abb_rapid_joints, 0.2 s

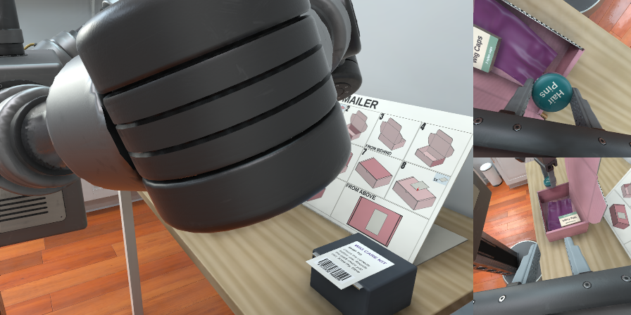R joints 139 70 -122 124 -37 45 -98, 407 -246 252, 0 79 -62, 100 0 0, 40. L joints 127 17 -115 124 -60 20 -145, 425 126 122, 3 1 -100, -34 94 0, 57. Torso joints 604. Base. Camera 112 -765 425, 42 84 -34, 89 -45 0
T_ROB_R: MoveAbsJ [139.3,70.1,-122.4,124.4,-37.3,44.6,-98.1], vmax, fine, tool0;
T_ROB_R: g_MoveTo 39.7;
T_ROB_L: MoveAbsJ [126.8,16.6,-115.2,124.3,-60.4,20.3,-144.6], vmax, fine, tool0;
T_ROB_L: g_MoveTo 56.7;
Set_torso [604.1];
Set_base [0.0,0.0,0.0];

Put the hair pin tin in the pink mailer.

T_ROB_R: MoveAbsJ [139.2,70.1,-122.4,124.4,-37.2,44.5,-98.2], vmax, fine, tool0;
T_ROB_L: MoveAbsJ [124.6,10.6,-115.4,119.5,-59.5,17.7,-150.8], vmax, fine, tool0;
T_ROB_L: g_MoveTo 54.1;
Set_torso [605.2];
